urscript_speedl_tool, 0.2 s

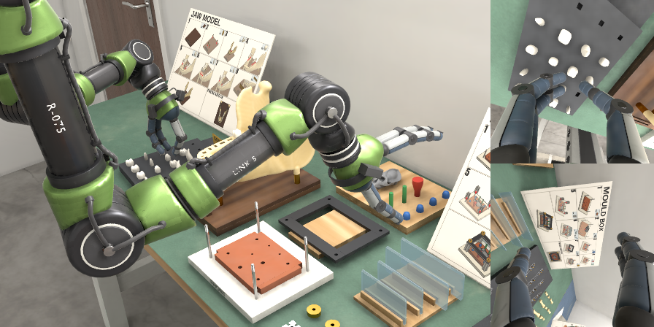R 216 548 883, 81 48 34, 41 -87 27, 126, tips 0 -75 146, 12 74 147, -12 74 147. L -262 734 1407, 0 100 0, 81 0 -59, 20, tips 0 19 145, 12 -18 147, -12 -18 147. Base. Camera 809, -5 49 87, 100 10 0

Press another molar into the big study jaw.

speedl(in_tool([0.000, 0.000, 0.000, 0.00, 0.00, 0.00]), a=5) # right
rq_move(0) # right
set_thumb([0.000, 0.000, 0.000]) # right
set_index([0.000, 0.000, 0.000]) # right
set_middle([0.000, 0.000, 0.000]) # right
speedl(in_tool([-0.004, 0.002, 0.007, 0.00, 0.00, 0.00]), a=5) # left
rq_move(216) # left
set_thumb([0.000, 0.000, 0.000]) # left
set_index([0.000, 0.000, 0.000]) # left
set_middle([0.000, 0.000, 0.000]) # left
set_base([0.000, 0.000, 0.00])
